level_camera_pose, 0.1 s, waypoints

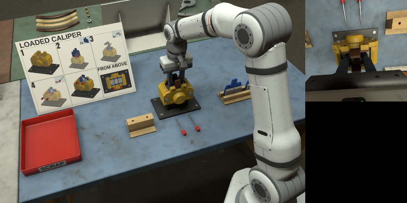R 62 716 832, 0 100 0, -95 0 -31, 34. Base. Camera 1661, -3 70 71, 100 4 0
R516679458500600500405500469034 B500500500

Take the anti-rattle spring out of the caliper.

R516679458500600500405500469020
